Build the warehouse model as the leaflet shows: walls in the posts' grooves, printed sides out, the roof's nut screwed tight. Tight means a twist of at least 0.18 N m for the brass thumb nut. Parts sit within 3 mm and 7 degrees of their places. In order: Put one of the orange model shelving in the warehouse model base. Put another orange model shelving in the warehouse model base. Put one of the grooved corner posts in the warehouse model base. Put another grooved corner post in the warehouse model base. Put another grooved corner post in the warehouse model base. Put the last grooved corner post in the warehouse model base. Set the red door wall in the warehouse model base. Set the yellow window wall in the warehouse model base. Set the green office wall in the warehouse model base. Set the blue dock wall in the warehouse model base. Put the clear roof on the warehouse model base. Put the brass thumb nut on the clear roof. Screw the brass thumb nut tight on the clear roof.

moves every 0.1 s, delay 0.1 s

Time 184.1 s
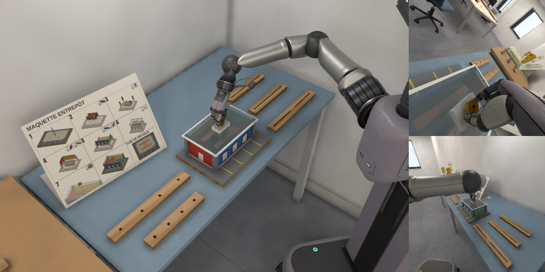C544 R516734516502600501443502418009t512526604i512558605m506537554r492535549e597676547

R499499499500565502500
R500499499501565502500r500501499
R500499499501566501500
R500499499501567501500
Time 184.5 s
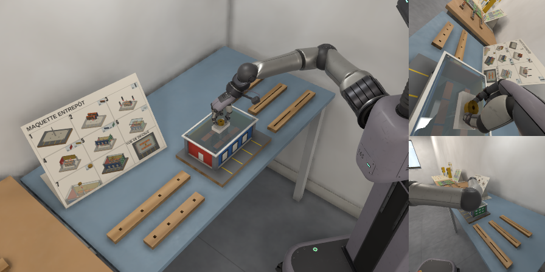C544 R516734516502600500403502478011t512524604i512557605m505537553r492536547e607690549

R500499499501569501500
R500499499501570501500e453442486
R500499500502571501500
R500498501502571501500
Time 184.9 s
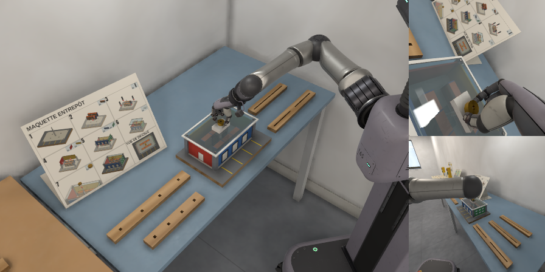C544 R516734515502600498415503553010t512524604i512557605m506537553r492536547e599680548

R500499501503571500500
R500499500502571500500e445471456
R500499499501571500500
R500499499501571500500
